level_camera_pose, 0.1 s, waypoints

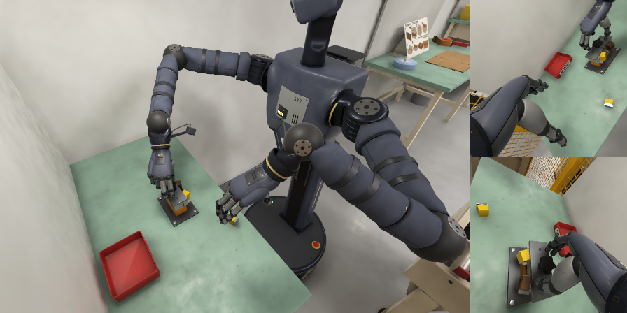R -229 619 526, 0 100 0, 7 0 -100, 56, tips 15 11 124, 24 82 125, 6 82 125, -10 40 66, -21 39 60. L 18 475 339, 0 100 0, 98 0 20, 96, tips 15 12 123, 21 -106 124, 4 -106 125, -13 -107 122, -28 -104 102. Base. Camera 737, -1 68 74, 100 1 0
R443655382500600500507500400056t500500500i500500500m500500500r500500500l500500500 L505619335500600500598500520096t500500500i500500500m500500500r500500500l500500500 B500500500

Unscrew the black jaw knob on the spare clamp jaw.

R443655382500600501471501404057t500499500i500501500m500501500 B500500501
